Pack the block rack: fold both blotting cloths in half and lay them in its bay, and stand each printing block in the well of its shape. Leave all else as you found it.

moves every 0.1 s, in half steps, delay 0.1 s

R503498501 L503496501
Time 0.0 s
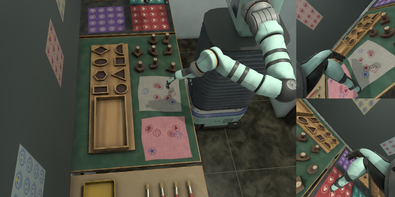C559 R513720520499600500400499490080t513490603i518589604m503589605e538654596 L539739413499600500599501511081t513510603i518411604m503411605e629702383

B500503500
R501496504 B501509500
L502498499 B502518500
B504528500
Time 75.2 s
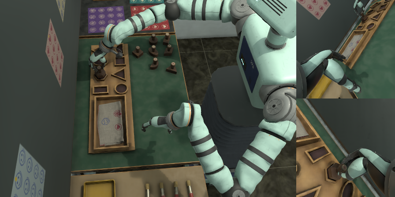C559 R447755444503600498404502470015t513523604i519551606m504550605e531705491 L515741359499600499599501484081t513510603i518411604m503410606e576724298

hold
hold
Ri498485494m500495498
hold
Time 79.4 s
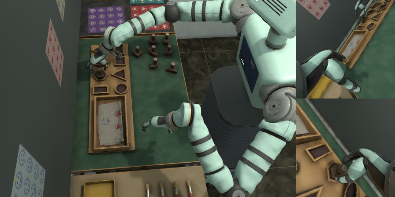C559 R447759444503600497404502470046t512510605i518568606m504569606e531707490 L515741359499600499599501484081t513510603i518411604m503410606e576724298

R507472502500502500500
R512464504500504500500
R522464513500508500500
R533468522501512502500
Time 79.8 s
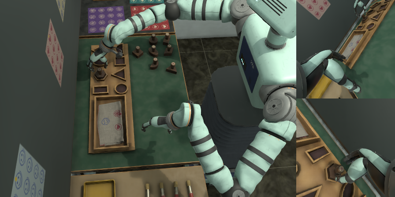C559 R448754445503600497404502472046t512510605i518568606m504569606e531705492 L515741359499600499599501484081t513510603i518411604m503410606e576724298

R548474532503518501500
R561482540502524499500
R574490546500526500500
R581496547500528500500
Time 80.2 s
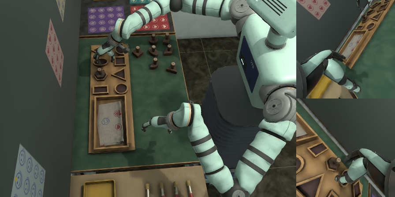C559 R457749451501600498401501485046t512510605i518568606m504569606e536702505 L515741359499600499599501484081t513510603i518411604m503410606e576724298

R584500548501530497500
R584500550501530497500
R582500551502528499500
R584498550502528499500
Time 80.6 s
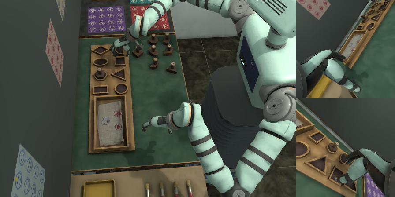C559 R475749462500600498400500507046t512510605i518568606m504569606e546700520 L515740359499600499599501484081t513510603i518411604m503410606e576724298

R584500550502530499500
R581504554501530497500e540472539
R578506550501528497500
R575504549502528499500
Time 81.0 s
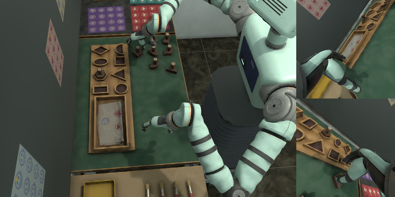C559 R492749473498600499404499529046t512510605i518568606m504569606e556694530 L515740360499600499599501484081t513510603i518411604m503410606e576724298

R571508544502524499500
R562518537501518497500
R549524529501514497500
R535526521502510499500
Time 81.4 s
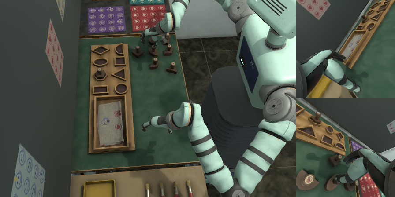C559 R507752483498600500411498545046t512510605i518568606m504569606e565690537 L515740360499600499599501484081t513510603i518411604m503410606e576724298

R522526513502506499500
R511524507
R505522502
R503520501
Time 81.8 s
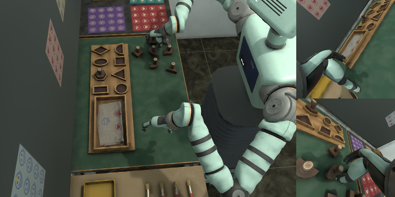C559 R512758486498600501413498550046t512510605i518568606m504569606e567691538 L515740360499600499599501484081t513510603i518411604m503410606e576724298

R503514501
R502506499
hold
hold
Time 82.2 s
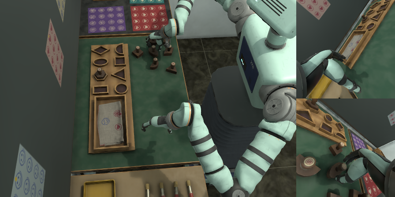C559 R512762486499600501413498550046t512510605i518568606m504569606e567694538 L515740360499600499599501484081t513510603i518411604m503410606e576724298

hold
hold
hold
R500498500
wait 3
Rt500506500i500495500m500495500
hold
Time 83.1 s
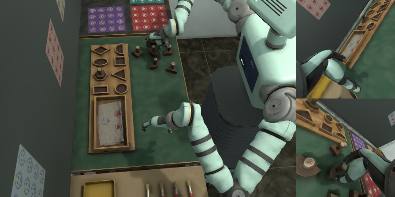C559 R512762486499600501413498550046t512510605i518568606m504569606e567694538 L515740360499600499599501484081t513510603i518411604m503410606e576724298

Ri500495500m500495500
Rt500505500i500493500m500494500
Rt500504500i500493500m500495500
Rt500505500i500493500m500494500
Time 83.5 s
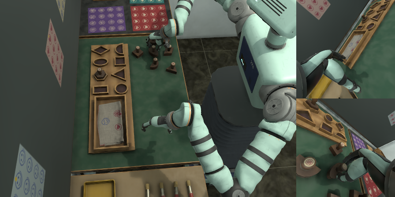C559 R512762486499600501413498550034t513516605i518562606m504563606e567694538 L515740360499600499599501484081t513510603i518411604m503410606e576724298

Rt500505500i500492500m500494500
Rt500505500i500492500m500494500
Rt500505500i500492500m500494500
Rt500501500i500497499m500494500
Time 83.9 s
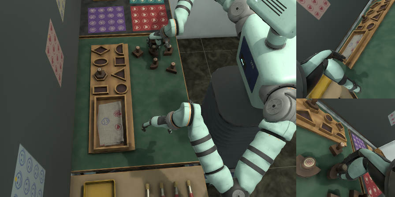C559 R512762486499600501413498550021t513521605i518554606m504556606e567694538 L515740360499600499599501484081t513510603i518411604m503410606e576724298

Rm500494500
Rm500494499
Rt500504499i500496499m500499499
Rt501512498i499492498m500498499
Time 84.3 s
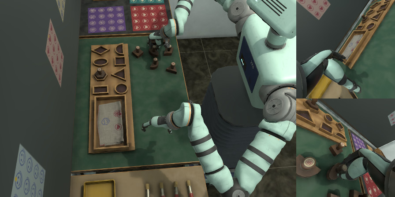C559 R512762486499600501413498550018t512520605i518552606m504550606e567694538 L515740360499600499599501484081t513510603i518411604m503410606e576724298

Rt502519495i499488496m500497498
R501492497t502517495m500496498
R501482497t502517495i499488496m500495498
R501472497500498500500i499487496
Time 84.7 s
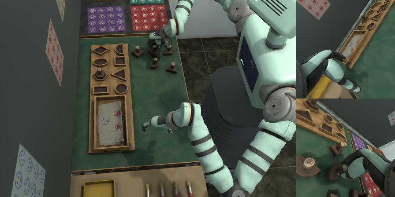C559 R512762486499600501413498550016t512522605i518552606m504550605e567694538 L515740360499600499599501484081t513510603i518411604m503410606e576724298

R499464498
R495458498500496500500t501517495i500486495
R490454495500494500500m500494498
R483454493500490500500t502518495
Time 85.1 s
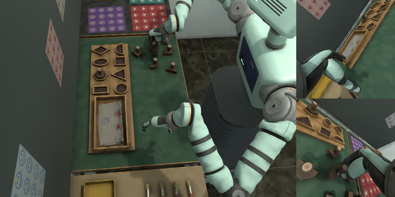C559 R511755486499600501412498548016t512522605i517551606m503550605e568690538 L515740360499600499599501484081t513510603i518411604m503410606e576724298

R471454489500484500500m500494497
R456462484501478497500t503519494
R442472481501474497500i498486495
R430482478500472500500t503520493
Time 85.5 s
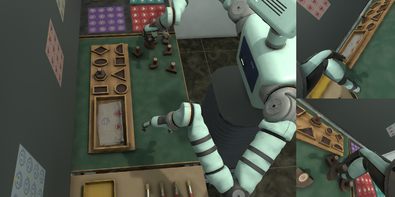C559 R505746484500600501407499537015t511522605i519551606m503549605e566686537 L515740360499600499599501484081t513510603i518411604m503410606e576724298

R425492476500472500500t503521493i498485494
R421494475500470500500m501494497e460520472
R421496475500468500500
R420496474500468500500
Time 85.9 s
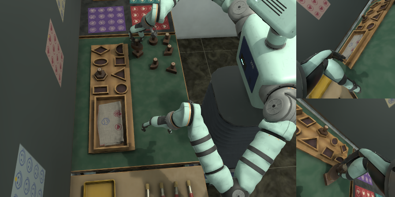C559 R488744479501600502401501516015t512523604i518551606m503549605e558690533 L515740360499600499599501484081t513510603i518411604m503410606e576724298

R417496471501470502500
R415494471501470502500
R415494471500470500500
R422498473500470500500
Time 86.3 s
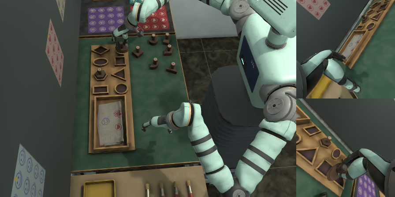C559 R469743473502600502400502492015t512523605i518551606m503549605e548695523 L515741360499600499599501484081t513510603i518411604m503410606e576724298

R431506474501474502500
R439512478499478503500
R451518482499484503500
R464524488501488502500
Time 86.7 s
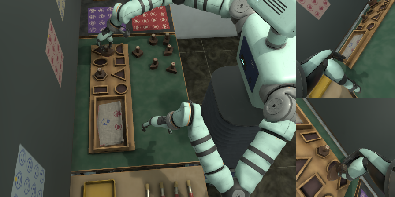C559 R453745467503600502404503472015t512523605i518551606m503549605e538699510 L515740359499600499599501484081t513510603i518411604m503410606e576724298

R476526492501492502500
R485524495501496502500
R493522498
R499518498
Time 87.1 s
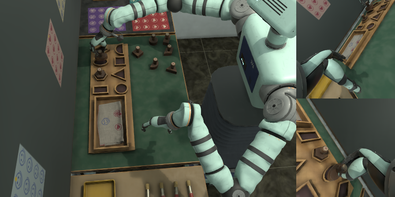C559 R446751465502600502406503466015t512523605i518551606m503549605e535702502 L515741359499600499599501484081t513510603i518411604m503410606e576724298

R502514499
R503508501
R504502499
R504500499
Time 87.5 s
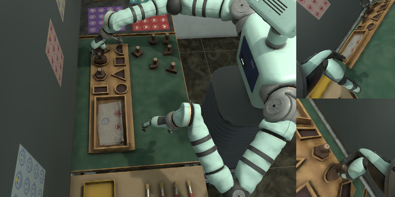C559 R446755465502600502406503466015t512523605i518551606m503549605e534704500 L515740359499600499599501484081t513510603i518411604m503410606e576724298

hold
hold
Rt504521494i499484494m500494498
hold
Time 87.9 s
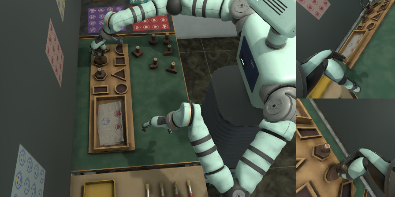C559 R446755465502600503406502466015t512523605i518551606m503549605e534705500 L515740359499600499599501484081t513510603i518411604m503410606e576724298

hold
hold
R504494501
hold
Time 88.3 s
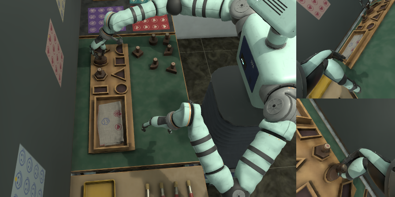C559 R446755465502600503406502466015t512523605i518551606m503549605e534705500 L515740359499600499599501484081t513510603i518411604m503410606e576724298

hold
hold
R503498501501502502500
R501500502499506503500
R499500503499506503500
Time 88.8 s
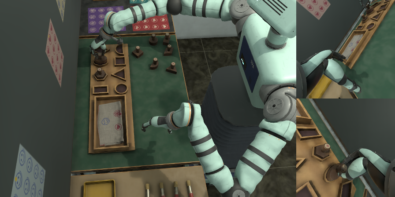C559 R446755465501600503406502466015t512523605i518551606m503549605e535705501 L515741359499600499599501484081t513510603i518411604m503410606e576724298

R501498502499504503500
R503498501499504503500
R503498503
R503498501500502500500
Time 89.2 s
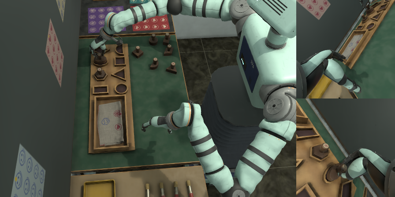C559 R445756465500600502405500470015t512523605i518551606m503549605e535705501 L515741359499600499599501484081t513510603i518411604m503410606e576724298

hold
hold
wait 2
R502496499499500503500
R502498499
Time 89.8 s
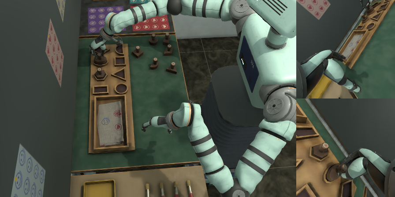C559 R445756465500600502404500471015t512523605i518551606m503549605e535705501 L515740359499600499599501484081t513510603i518411604m503410606e576724298

R503500501t502521493m501495498
R504504501
R504504501
R504504501
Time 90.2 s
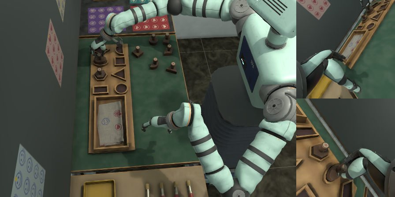C559 R445757465499600501404499471015t512523605i518551606m503549605e535706501 L515740359499600499599501484081t513510603i518411604m503410606e576724298

R502504499
R502502499
R502502499
R502502499
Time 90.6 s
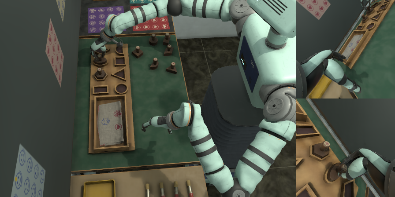C559 R445758465499600501404499471015t512523605i518551606m503549606e535707501 L515740359499600499599501484081t513510603i518411604m503410606e576724298

R504502499
R504502499
hold
R503496501
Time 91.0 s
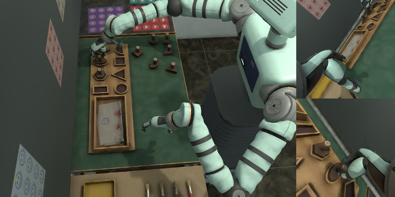C559 R445759465499600501404499471015t512523605i518551606m503549605e535707500 L515740359499600499599501484081t513510603i518411604m503410606e576724298

hold
hold
hold
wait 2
Rt502516495i499487495m500496498
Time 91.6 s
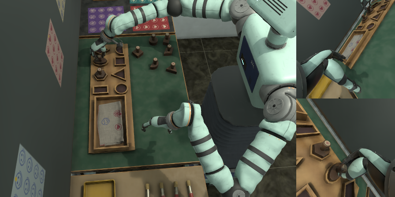C559 R445759465499600501404499471015t512522605i518551606m503549605e535707500 L515740359499600499599501484081t513510603i518411604m503410606e576724298

R504498499t500505499i500496499m500499500
Rt500499500i500501500m500501500
Rt500499500i500502500
Rt500498500i500502500m500502500
R503498501t500498500i500502500m500502500
Rt501495500i500507500m500508500
Rt501492499i500511499m500513499
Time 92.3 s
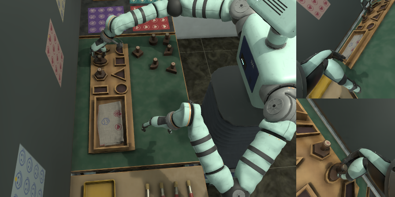C559 R445760465499600501404499471021t512520605i518554606m503552606e535707500 L515741359499600499599501484081t513510603i518411604m503410606e576724298

Rt501488499i500514499m500516499
Rt500493499i500510499
Rt500497500m500506500
hold
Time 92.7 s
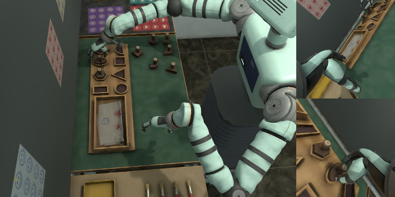C559 R445760465499600501404499471046t512510604i518568605m503568605e535707500 L515740359499600499599501484081t513510603i518411604m503410606e576724298

hold
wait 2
R504488499
R506478498
R509470501
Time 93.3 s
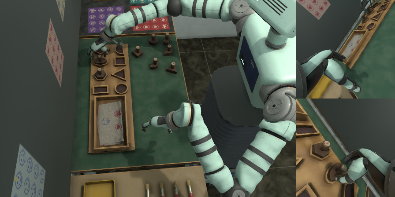C559 R445758465499600501404499471046t512510604i518569605m503569605e535707501 L515741359499600499599501484081t513510603i518411604m503410606e576724298

R512466504500498500500
R525462506500494500500
R541464508497490499500
R556472514497486499500
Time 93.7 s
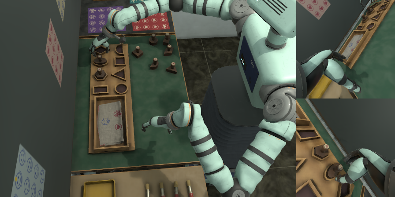C559 R449751466498600501405499468046t512510604i518569605m503569605e537704505 L515741359499600499599501484081t513510603i518411604m503410606e576724298

R569480520500484500500
R580488522499482498500
R587496524499482498500
R591498522499482498500
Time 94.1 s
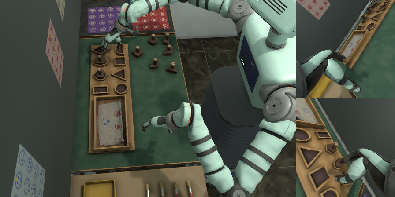C559 R465748470498600501410498457046t512510604i518569605m503569605e546702519 L515740359499600499599501484081t513510603i518411604m503410606e576724298

R590498520499482498500
R590500520499480498500
R590502520499480496500
R590500520499482496500
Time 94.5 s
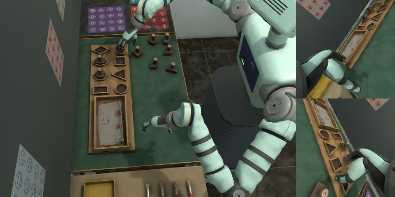C559 R484748475497600500417498444046t512510604i518569605m503569605e559698533 L515740360499600499599501484081t513510603i518411604m503410606e576724298

R590502520499482496500
R588502521499482498500
R588502521499482498500
R588500521499482498500
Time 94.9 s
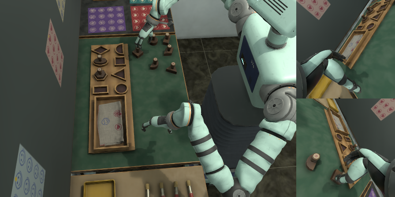C559 R503749480498600500425498434046t512510604i518569605m503569605e573689541 L515740360499600499599501484081t513510603i518411604m503410606e576724298

R587500522499482498500
R582502521499482498500
R578508521499484498500
R568514518499488498500
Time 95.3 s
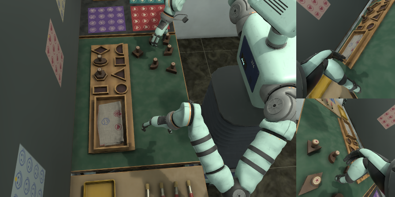C559 R522750484498600499435498424046t512510604i518569605m503569605e586674543 L515740360499600499599501484081t513510603i518411604m503410606e576724298

R554520514499492498500
R540524511499494498500
R526526508501494497500
R517526505
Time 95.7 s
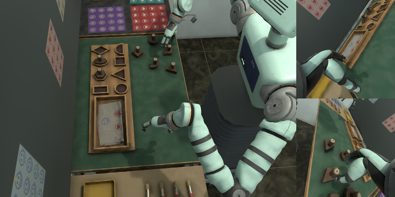C559 R532755487499600499439499421046t512510604i518569605m503569605e590666542 L515740360499600499599501484081t513510603i518411604m503410606e576724298

R509522501
R504518501
R503514501
R503508501
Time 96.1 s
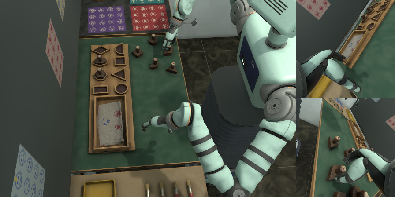C559 R534761488500600499440499420046t512510604i518569605m503569605e589670543 L515740360499600499599501484081t513510603i518411604m503410606e576724298

R502502499
hold
R502498499
hold
hold
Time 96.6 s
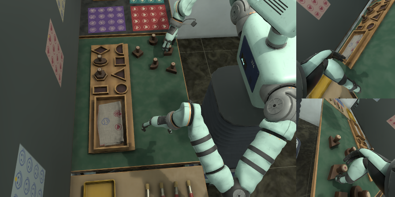C559 R534762488500600500440499420046t512510604i518569605m503569605e589672544 L515740360499600499599501484081t513510603i518411604m503410606e576724298

hold
hold
hold
R501496497
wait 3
Rt500506500i500495500m500495500
hold
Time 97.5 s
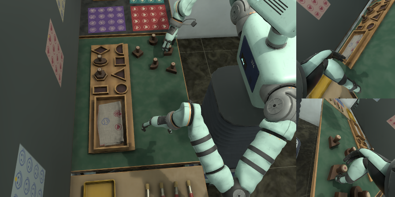C559 R534762488500600500440499420046t512510604i518569605m503569605e589672544 L515740360499600499599501484081t513510603i518411604m503410606e576724298

Rt500506500i500495500m500495500
Rt500505500i500495500m500495500
Rt500504500i500495500m500495500
Rt500504500i500495500m500495500
